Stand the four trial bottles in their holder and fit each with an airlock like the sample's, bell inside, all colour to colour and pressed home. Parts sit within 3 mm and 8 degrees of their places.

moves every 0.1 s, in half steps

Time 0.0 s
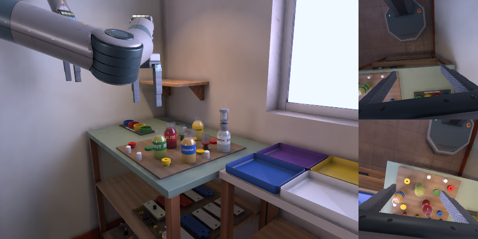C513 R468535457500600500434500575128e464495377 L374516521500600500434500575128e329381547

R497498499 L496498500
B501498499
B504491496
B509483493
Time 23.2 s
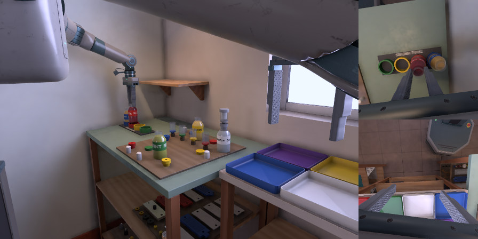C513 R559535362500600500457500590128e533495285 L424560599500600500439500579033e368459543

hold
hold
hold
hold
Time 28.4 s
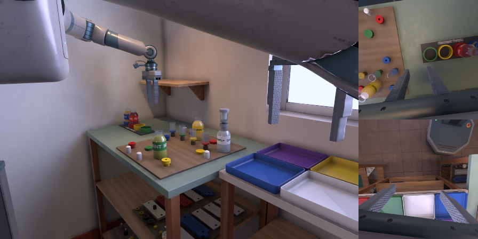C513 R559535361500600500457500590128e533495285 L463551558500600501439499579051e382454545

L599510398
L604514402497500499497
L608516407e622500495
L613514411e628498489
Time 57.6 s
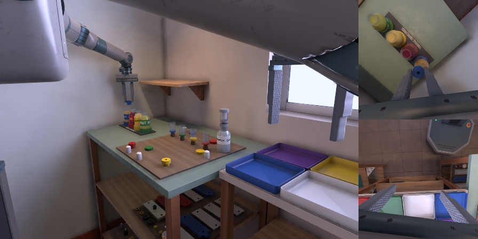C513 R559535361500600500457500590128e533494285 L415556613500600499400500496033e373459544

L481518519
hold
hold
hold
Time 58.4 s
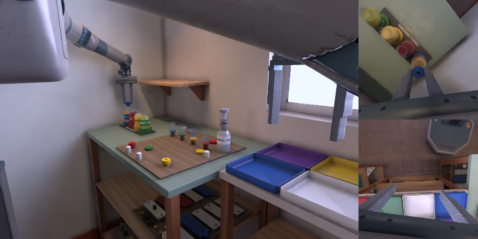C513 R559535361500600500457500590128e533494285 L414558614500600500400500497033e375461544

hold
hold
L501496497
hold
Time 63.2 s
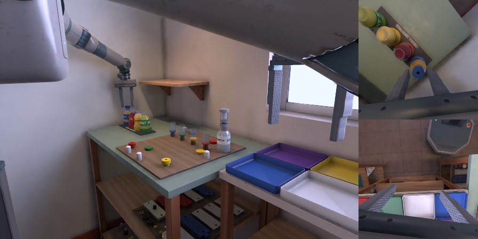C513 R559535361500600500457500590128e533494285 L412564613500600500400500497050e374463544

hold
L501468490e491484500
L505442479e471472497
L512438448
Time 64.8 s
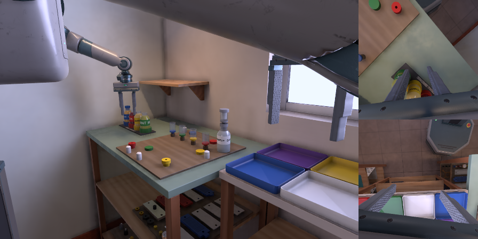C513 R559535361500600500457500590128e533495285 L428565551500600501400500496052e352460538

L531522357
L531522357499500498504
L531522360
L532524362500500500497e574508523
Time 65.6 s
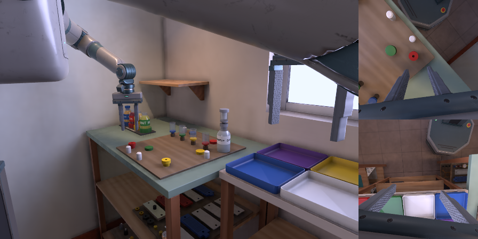C513 R559535361500600500457500590128e533494285 L438574508499600501400499496053e373464544

L516548421e582536508
L511536453499500498504
hold
L501506493499500498497
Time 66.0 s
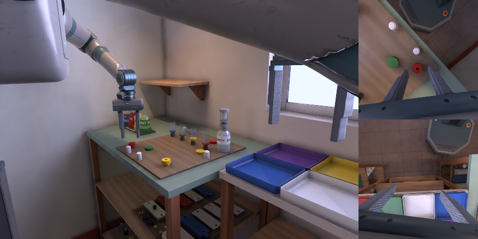C513 R559535361500600500457500590128e533494285 L440580500500600501400500496057e383468545

hold
L499500498
hold
hold
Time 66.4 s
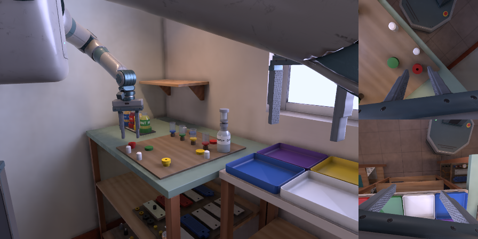C513 R559535361500600500457500590128e533494285 L440580500500600500400500496054e383468545

hold
hold
hold
L497498499
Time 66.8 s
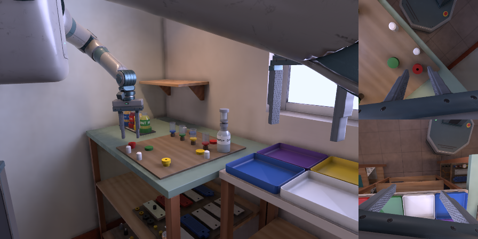C513 R559535361500600500457500590128e533494285 L440580500500600500400500496054e383468544

L496498500
hold
hold
hold
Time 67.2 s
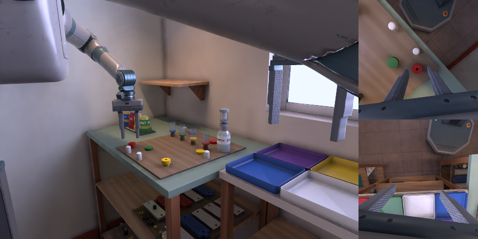C513 R559535361500600500457500590128e533494285 L440580500500600500400500496054e383468544

L502518499
L503536501
L504548503
L504546503
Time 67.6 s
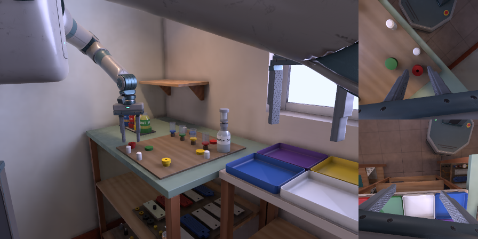C513 R559535361500600500457500590128e533494285 L440586501500600500400500497054e385470544

L501530502
hold
hold
hold
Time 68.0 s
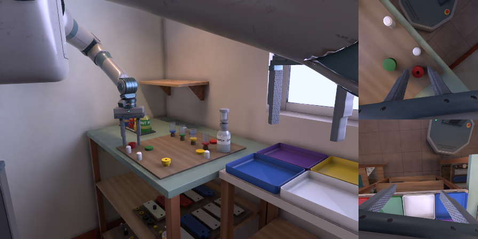C513 R559535361500600500457500590128e533494285 L441589501500600500400500496054e387472544

L499500498500500500474
hold
hold
hold
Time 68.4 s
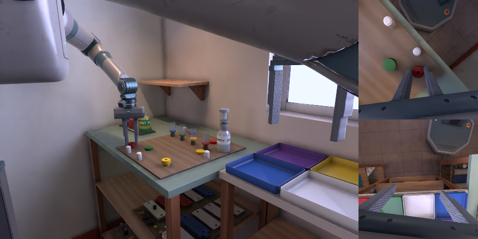C513 R559535361500600500457500590128e533494285 L441589501500600500400500496032e387472544

hold
L497498499500500500495
hold
hold
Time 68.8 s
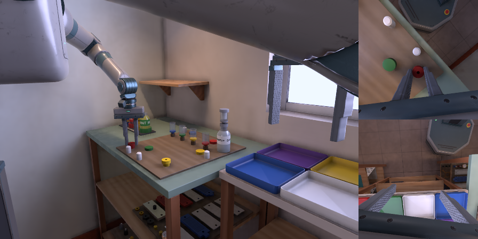C513 R559535361500600500457500590128e533494285 L441589501500600500400500496032e387472544

L497470511
L496444525500502500500
L491436546500510500500
L485444565500520500500
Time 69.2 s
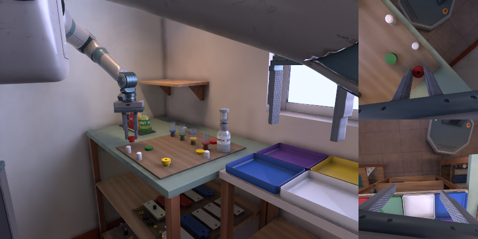C513 R559535361500600500457500590128e533494285 L440583504500600500400500498032e381469544

L481454590500530500500
L478458614500534500500
L475456630500536500500
L472454636502538499500
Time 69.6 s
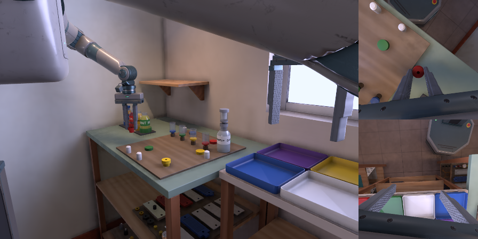C513 R559535361500600500457500590128e533494285 L437575524500600499402500518032e368464543

L474452635502538499500
L477452633502538499500
L477454629501538502500
L475454630503540501500
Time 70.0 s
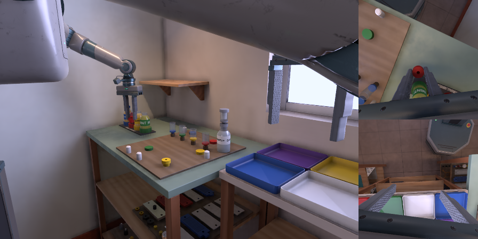C513 R559535361500600500457500590128e533494285 L433568543500600499407500536032e358461540

L475454630502540499500
L475452630502538499500
L479450628502538499500
L481448629503538501500
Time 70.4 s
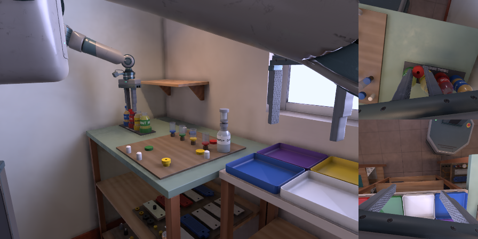C513 R559535361500600500457500590128e533494285 L429560567501600499418501557032e355460539

L479450632503538501500
L475454634501538502500e536490512
Re501496502 L478462626503540501500e547488515
L482476613503538501500
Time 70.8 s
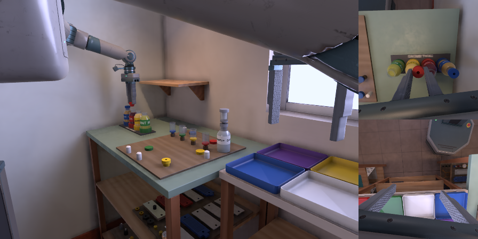C513 R559535361500600500457500590128e533494285 L426554588500600499432501574032e360459541

L486506587503528501500
L488530561
L491534534
hold
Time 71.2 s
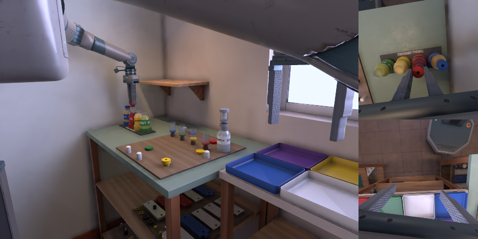C513 R559535361500600500457500590128e533494284 L424557599500600499439500579032e367459543

hold
hold
hold
hold
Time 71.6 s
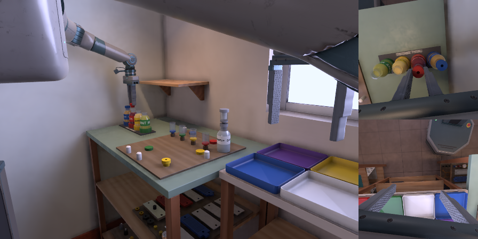C513 R559535361500600500457500590128e533494284 L424558599500600500439500580032e368459543

hold
L500498496
L502496495
hold
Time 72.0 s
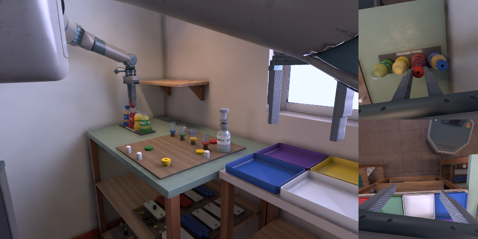C513 R559535361500600500457500590128e533494284 L425558599500600500439500579032e368459543

hold
hold
L500502500
L500508504
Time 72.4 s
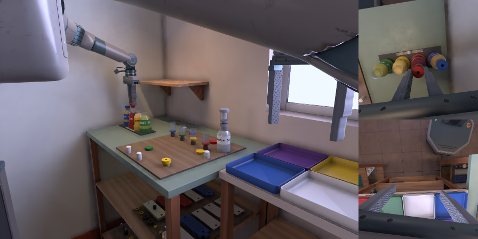C513 R559535361500600500457500590128e533494284 L425558599500600500439500579032e368459543

L499512503
L498512501
L499508498
hold
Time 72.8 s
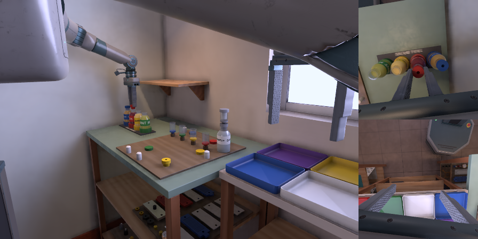C513 R559535361500600500457500590128e533494284 L425561599500600500439500580032e370460543

hold
hold
hold
L498498496
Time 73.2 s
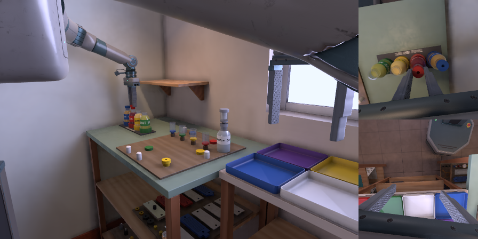C513 R559535361500600500457500590128e533494284 L425561600500600500439500580032e370460543

hold
hold
hold
L500498496
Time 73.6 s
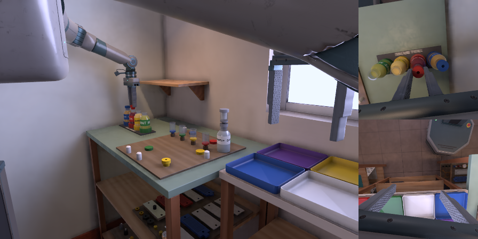C513 R559535361500600500457500590128e533494284 L425561599500600500439500579032e370460543

hold
hold
hold
hold
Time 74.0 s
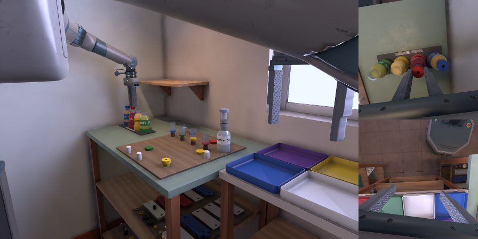C513 R559535361500600500457500590128e533494284 L425561599500600500439500579032e370460543

L500498496
L500500496
L498502496
L499502498
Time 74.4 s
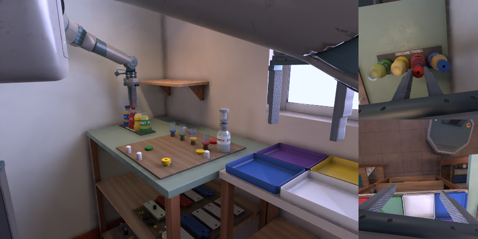C513 R559535361500600500457500590128e533494284 L425562599500600500439500580032e370460543

hold
hold
hold
L498504496
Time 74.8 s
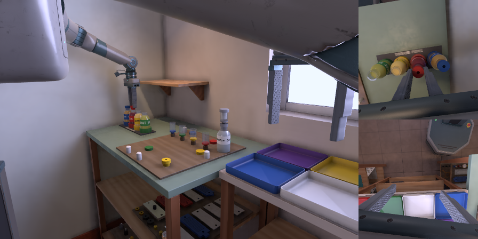C513 R559535361500600500457500590128e533494284 L425562599500600500439500580032e370460543

L498510496
L499516498
L499516498
L501512497
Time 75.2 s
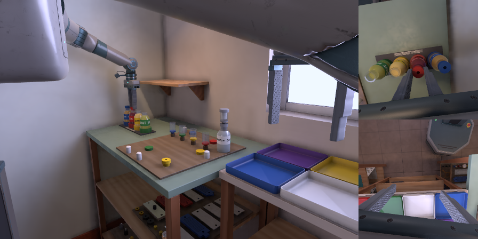C513 R559535361500600500457500590128e533494284 L425564599500600500439500579032e371461543

hold
L501504497
L501500497
L500496496
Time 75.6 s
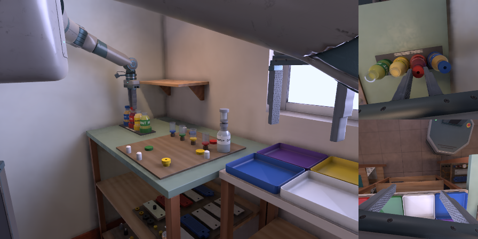C513 R559535361500600500457500590128e533494285 L425564599500600500439500579032e371461543

L500494496
hold
hold
hold
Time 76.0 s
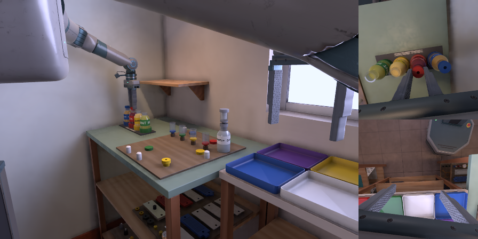C513 R559535361500600500457500590128e533494284 L425564599500600500439500579032e371461543

hold
L498496496
L498498496
hold
